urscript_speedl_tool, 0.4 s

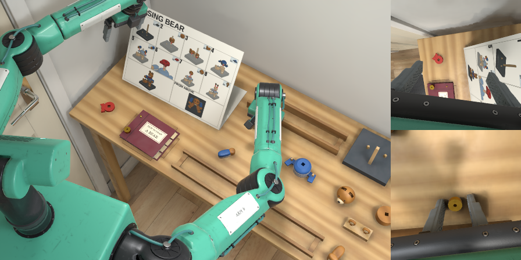R 168 1508 904, 0 100 0, -86 0 52, 38. L -286 1234 1117, -33 94 7, 77 23 60, 110. Base. Camera 1522, -4 86 52, 100 4 0

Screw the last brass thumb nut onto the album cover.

speedl(in_tool([0.001, 0.001, -0.001, 0.00, 0.00, 0.00]), a=5) # right
rq_move(255) # right
speedl(in_tool([0.000, 0.000, 0.000, 0.00, 0.00, 0.00]), a=5) # left
rq_move(0) # left
set_base([0.000, 0.000, 0.000])
